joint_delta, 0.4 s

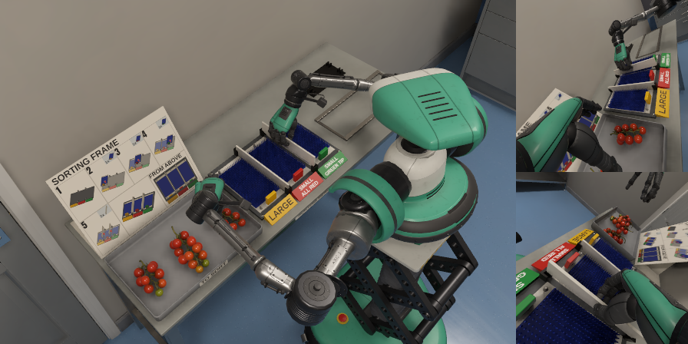R joints 75 23 -61 89 86 -82 -34, 485 27 936, -1 -9 -100, -5 99 -9, 1, tips 16 39 125, 22 56 122, 5 55 123, -13 58 121, -27 70 110. L joints 78 113 -61 111 136 -65 -50, 382 419 1065, 12 -12 -98, -69 70 -17, 96, tips 15 12 123, 21 -106 124, 4 -106 125, -13 -107 122, -28 -104 102. Torso joints 230. Base. Camera -304 866 2189, 47 -41 -78, -70 -71 -5

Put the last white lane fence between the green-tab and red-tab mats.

R485503494500490513491499t500515495i499493497m500494497r500500501l500500500 B500500500
